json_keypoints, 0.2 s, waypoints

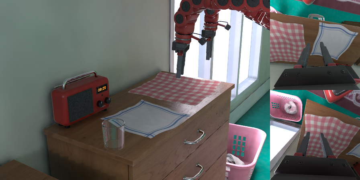R 314 -550 1010, 1 -1 -100, 53 85 0, 36. L 547 -261 1029, 7 -5 -100, 52 85 -1, 36. Camera 962 1155 1504, -15 -93 -35, -99 16 -3
{"right": {"points": [311.9, -548.2, 1130.1, 298.9, -573.7, 1010.2, 328.4, -526.0, 1010.0]}, "left": {"points": [538.7, -255.1, 1148.3, 561.3, -237.4, 1028.4, 531.9, -285.2, 1029.0]}}

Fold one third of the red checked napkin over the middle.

{"right": {"points": [282.1, -546.7, 1117.3, 266.2, -570.4, 997.4, 300.9, -526.4, 997.2]}, "left": {"points": [497.0, -288.5, 1118.2, 523.8, -275.6, 998.6, 488.9, -319.4, 999.2]}}
